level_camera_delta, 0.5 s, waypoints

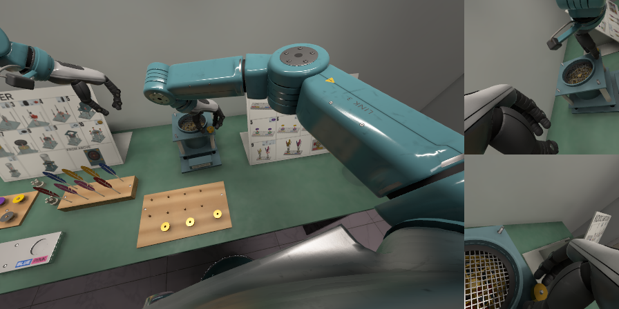R -82 378 409, 0 100 0, 82 0 58, 35, tips 15 22 124, 22 71 126, 4 72 125. L -357 279 383, 0 100 0, -57 0 -82, 19, tips 15 -30 125, 21 -64 126, 4 -64 125. Base. Head -19 53. Camera 532, 0 80 60, 100 0 0

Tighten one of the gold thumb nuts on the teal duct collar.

R502498498500467500480t502515498i499489498m500494499 L500500500500500500501t500500500i500500500m500500500 B500500500 E501500
